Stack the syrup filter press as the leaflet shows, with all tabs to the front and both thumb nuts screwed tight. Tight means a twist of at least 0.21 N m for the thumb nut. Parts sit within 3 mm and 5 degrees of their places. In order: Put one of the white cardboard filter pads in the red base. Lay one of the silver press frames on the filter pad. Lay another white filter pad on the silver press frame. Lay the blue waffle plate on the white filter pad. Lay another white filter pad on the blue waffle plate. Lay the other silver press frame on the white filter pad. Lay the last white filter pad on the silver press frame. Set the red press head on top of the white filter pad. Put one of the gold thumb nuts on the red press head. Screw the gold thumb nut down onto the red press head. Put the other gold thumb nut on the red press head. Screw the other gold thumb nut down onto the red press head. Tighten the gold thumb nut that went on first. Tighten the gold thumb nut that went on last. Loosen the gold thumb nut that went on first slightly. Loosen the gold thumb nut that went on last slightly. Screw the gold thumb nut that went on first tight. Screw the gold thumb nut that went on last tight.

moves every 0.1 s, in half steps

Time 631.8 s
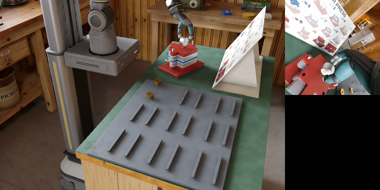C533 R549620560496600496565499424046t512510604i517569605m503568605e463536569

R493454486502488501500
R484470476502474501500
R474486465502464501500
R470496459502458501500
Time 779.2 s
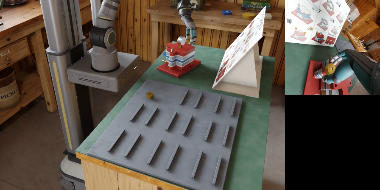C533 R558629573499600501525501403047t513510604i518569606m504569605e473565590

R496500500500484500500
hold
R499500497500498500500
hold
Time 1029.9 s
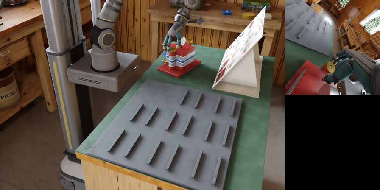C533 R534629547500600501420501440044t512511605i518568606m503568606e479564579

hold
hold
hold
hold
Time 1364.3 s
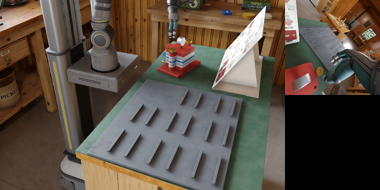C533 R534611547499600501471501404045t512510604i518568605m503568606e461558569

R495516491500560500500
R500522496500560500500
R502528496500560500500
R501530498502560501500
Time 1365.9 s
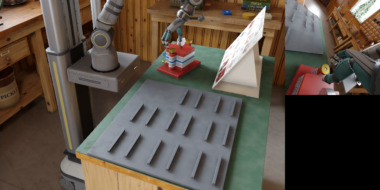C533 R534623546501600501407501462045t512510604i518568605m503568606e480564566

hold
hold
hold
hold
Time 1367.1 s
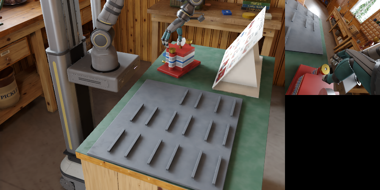C533 R534623546501600501407501462045t512510604i518568605m503568606e480564566

hold
hold
hold
hold
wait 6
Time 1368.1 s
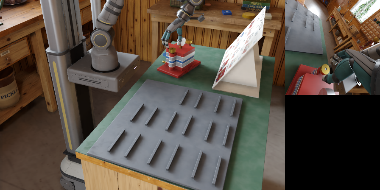C533 R534623546501600501407501462045t512510604i518568605m503568606e480564566

hold
hold
hold
hold
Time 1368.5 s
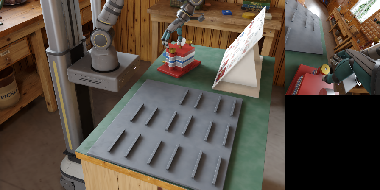C533 R534623546501600501407501462045t512510604i518568605m503568606e480564566

hold
hold
hold
hold
hold
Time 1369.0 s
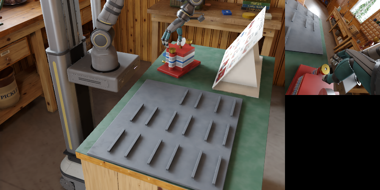C533 R534623546501600501407501462045t512510604i518568605m503568606e480564566

hold
hold
hold
hold
hold
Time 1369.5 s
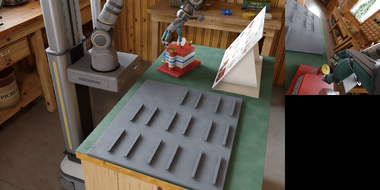C533 R534623546501600501407501462045t512510604i518568605m503568606e480564566

hold
hold
hold
hold
hold
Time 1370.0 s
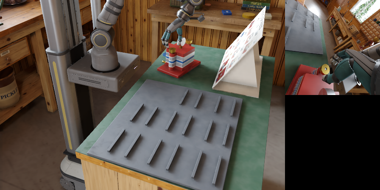C533 R534623546501600501407501462045t512510604i518568605m503568606e480564566

R499504497500498500500
R499510497500494500500
R499516497500492500500
R501520498500490500500
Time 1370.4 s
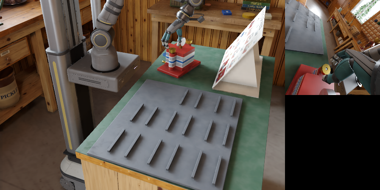C533 R533624546501600501408501460045t512510604i518568605m503568606e480564566

R502520496500492500500
R502520496
R502516496
R499514497
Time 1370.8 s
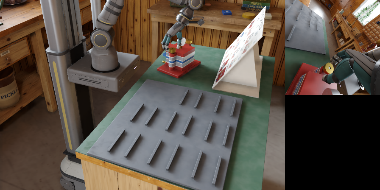C533 R534628546501600501410501457045t512510604i518568605m503568606e480564566

hold
hold
hold
hold
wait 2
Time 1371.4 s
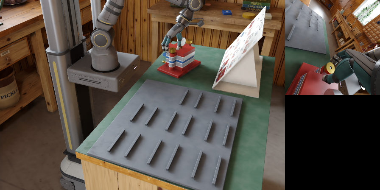C533 R533629546501600501410501457045t512510604i518568605m503568606e480564566

hold
hold
hold
hold
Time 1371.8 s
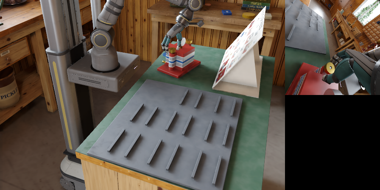C533 R533629546501600501410501457045t512510604i518568605m503568606e480564566

hold
hold
hold
hold
hold
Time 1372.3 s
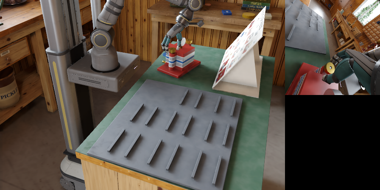C533 R533629546501600501410501457045t512510604i518568605m503568606e480564566

hold
hold
hold
hold
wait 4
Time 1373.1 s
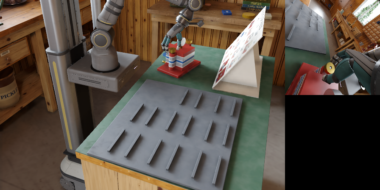C533 R533629546501600501410501457045t512510604i518568605m503568606e480564566

hold
hold
hold
hold
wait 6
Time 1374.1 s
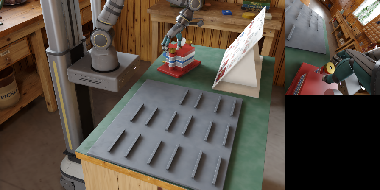C533 R533629546501600501410501457045t512510604i518568605m503568606e480564566

hold
hold
hold
hold
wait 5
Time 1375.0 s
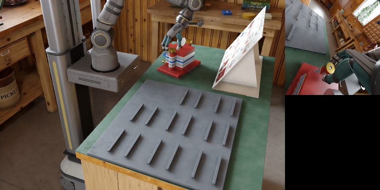C533 R533629546501600501410501457045t512510604i518568605m503568606e480564566

hold
hold
hold
hold
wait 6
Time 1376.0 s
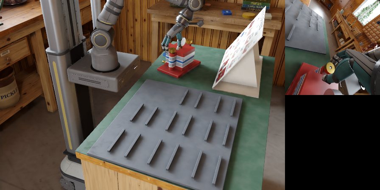C533 R533629546501600501410501457045t512510604i518568605m503568606e480564566

hold
hold
hold
hold
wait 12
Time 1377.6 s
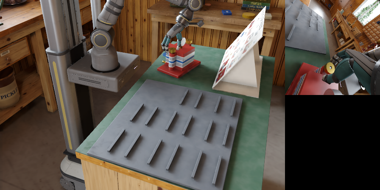C533 R533629546501600501410501457045t512510604i518568605m503568606e480564566

hold
hold
hold
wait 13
Rt500504500i500496500m500495500
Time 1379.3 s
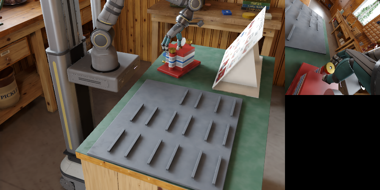C533 R533629546501600501410501457045t512510604i518568605m503568606e480564566

Rt500509500i500490500m500490500
R503498499t500512500i500488500m500487500
Rt500511500i500488500m500489500
Rt500509500i500497500
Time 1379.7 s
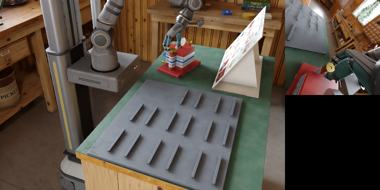C533 R534629546501600501410501457026t512520605i518559606m503557607e480564566

R500500500t501501499i500497499m500497498
Rt501512497i499490497m501494497
Rt502522492i499483494m501491495
R502500501500504500500t503527490i499481494m501489496
R500500500500522500500i499481494
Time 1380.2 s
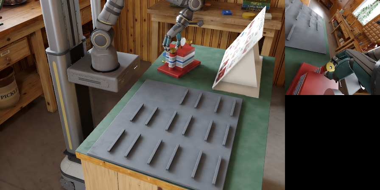C533 R534629546501600501409501458023t513521604i518558605m503557605e480564566

R500500500500536500500t502526490i499480493m500489496
R501500498502532501500
Rt503526490
Rt504521493i498483495m501491497
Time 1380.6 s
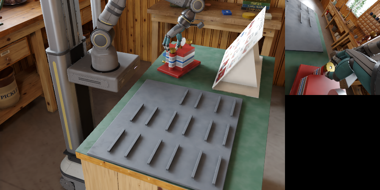C533 R534629546501600502404501473022t511522604i519558605m503555605e483565565

R500498500500500500500t504518495i498486496m501493498
Rt505519494i498485495
Rt505522493i498483495m501491497
Rt505524491i498482494
Rt506526490i498480493m501490496
R500500500500510500500m500490496
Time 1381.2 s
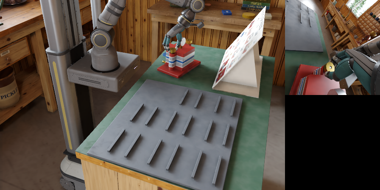C533 R533629546500600501404501472022t511522604i519557605m504555605e483565565

R501500498500526500500
R499500497500532500500t505523492i497482494m500491497
R498498499500524500500t506526490i497480493m501490496
Rt508526490
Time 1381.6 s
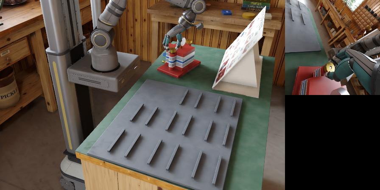C533 R533629546501600501401501486021t509522604i519557605m503555605e484566564

hold
R500500500t509527490
hold
hold
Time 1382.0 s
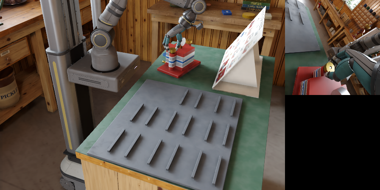C533 R533629546501600501401501488021t510522604i520556605m504555605e484566564

Rt510527490
Rt508521493i498486495m500493497
Rt502507499i499495499m500497500
Rt499500500i500501500m500501500
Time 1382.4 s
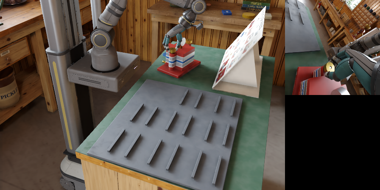C533 R533629546501600501401501487022t510521604i520557605m504555605e484566564

Rt499499500i500501500m500501500
Rt500498500i500502500m500502500
Rt500498500i500502500m500502500
Rt501495500i500505500m500506500
Rt502491500i499509500m500510500
Rt503493500i498507500
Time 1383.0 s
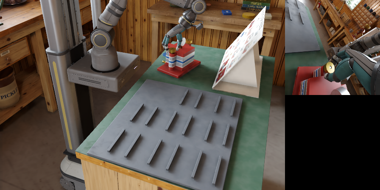C533 R533629546501600501401501488034t510515604i520563606m504562606e484566564

hold
hold
hold
hold
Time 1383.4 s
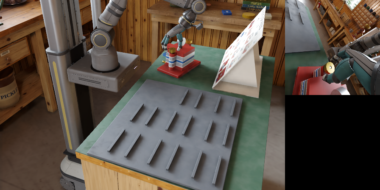C533 R533629546501600501401501488043t512511604i518567606m504567606e484566564

hold
hold
hold
hold
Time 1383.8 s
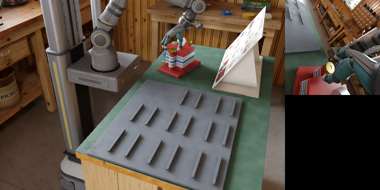C533 R533629546501600501401501488044t512511604i518567606m504568606e484566564

hold
Rt500503500i500497499m500497499
Rt500508500i500492499m500491499
Rt500512500i500488500m500487500
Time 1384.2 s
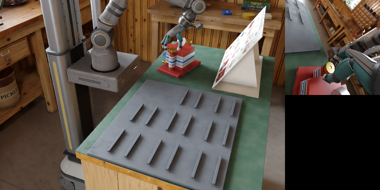C533 R533629546501600501401501488038t512513604i518564605m504565605e484566564

Rt500512500i500489500m500488500
Rt501502500i500499500m500500499
Rt501509498i499495499m500500499
Rt502519494i499489496m500497498
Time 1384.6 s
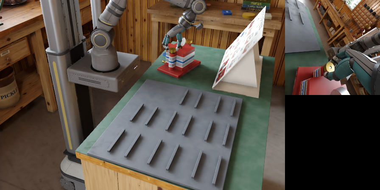C533 R533629546501600501401501488025t512520604i518558605m504558605e484566564

Rt503524492i499485495m500494498
R499498497500498500500t503522492m500494498
R499498497500482500500t503524492i499483495m500492498
R499498497500464500500
R499496497500464500500
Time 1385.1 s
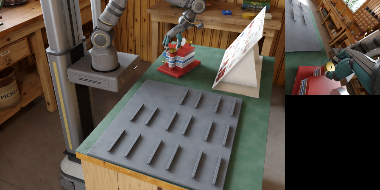C533 R534629546500600501402501479022t513522604i517558605m503555605e484566565

Rm501494498
hold
R500498496
R500498496500498500500t499524491i500482494
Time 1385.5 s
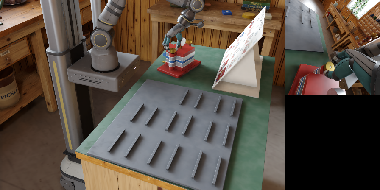C533 R534629546500600501405501470022t515522604i517558605m503555605e482565565

hold
hold
hold
R500498496500480500500
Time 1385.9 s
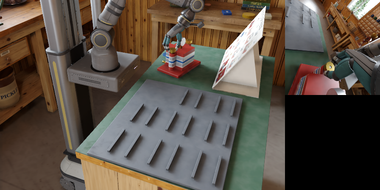C533 R534629546500600501405501469022t514522604i517558605m503555605e482565565

R500498496500462500500
R500496496500462500500t498523491
hold
hold
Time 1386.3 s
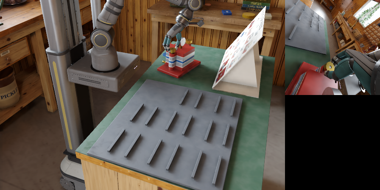C533 R534629546500600501411500454022t514522604i517558605m503555605e480564566

hold
hold
R502498496501478498500
R501498498501460498500
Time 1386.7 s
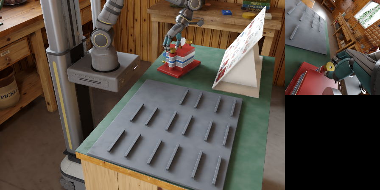C533 R534629546500600501412500452022t513522604i517558605m503555605e480563566

R501496498501462498500
R501496498500478500500
R502498496500492500500
Rt498523492
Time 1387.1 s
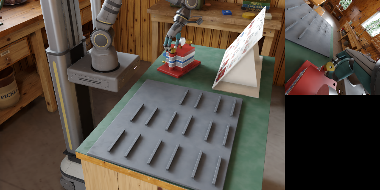C533 R534629546500600502423501436022t513522604i517558605m503555605e477562567

hold
R501498498500496500500
R501498498500478500500
R501498498500462500500
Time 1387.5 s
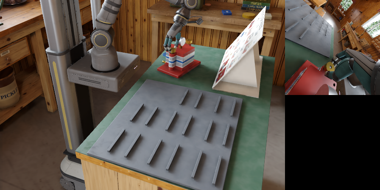C533 R534629546499600501425501434022t512522604i517558605m503555605e476562567

R501498498500464500500
R501498498500478500500
hold
hold
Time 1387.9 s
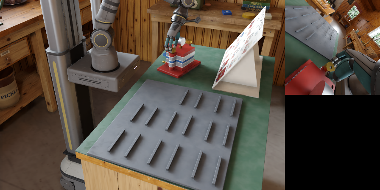C533 R534629546499600501436500423022t511522604i517558605m503555605e473561568

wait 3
R500496500
hold
hold
R500496500501478498500t501523492m500492497
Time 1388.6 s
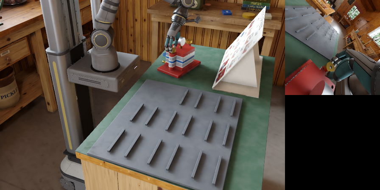C533 R534629546499600501437501423022t510522604i517558605m503556605e473561568

R500496500501460498500
R500496500500462500500
R500496500500478500500
hold
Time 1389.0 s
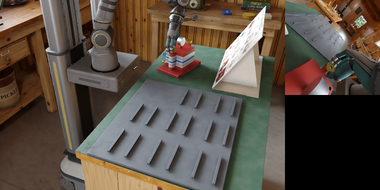C533 R534629546499600501452501412022t510522604i517558605m503556605e469560568

hold
hold
R500496500500484500500
R500496500500470500500
R500496500500460500500
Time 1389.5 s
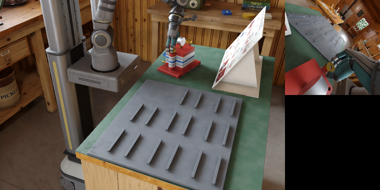C533 R534629546499600501459501409022t510522604i517558605m503556605e467559568

R500496500500458500500
R500496500500470500500
Rt502523492
hold
